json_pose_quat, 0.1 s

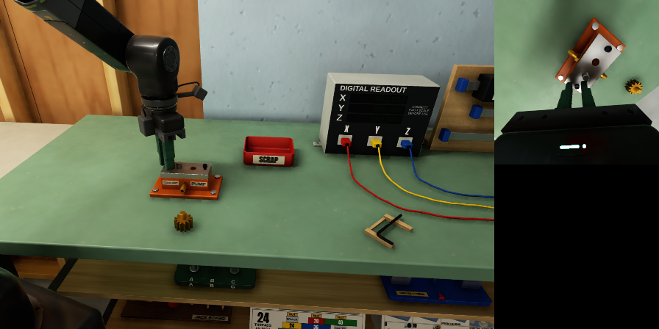R 456 -74 66, 0 1 -100, -53 -85 -1, 16. Camera -69 -455 415, 82 30 -49, 35 -94 2
{"arm": {"position": [0.456, -0.074, 0.066], "rotation": [0.003, -0.961, 0.278, 0.000], "gripper": 0.016}}

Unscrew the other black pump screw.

{"arm": {"position": [0.455, -0.075, 0.066], "rotation": [0.003, -0.961, 0.276, 0.000], "gripper": 0.013}}
